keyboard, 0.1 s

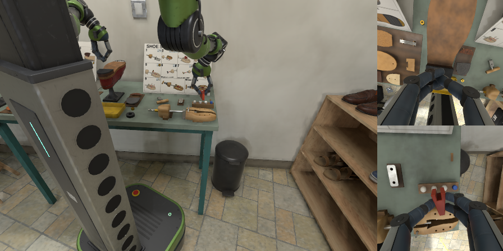R 81 366 863, 12 99 10, 99 -12 -1, 15, tips 0 -17 145, 12 16 147, -12 14 147. L -435 238 965, 0 100 0, 100 0 3, 0, tips 0 0 142, 12 0 145, -12 -2 145. Base. Camera 1265, 1 56 83, 100 -2 0

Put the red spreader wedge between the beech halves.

R> a1 f1 s5 q4 x14
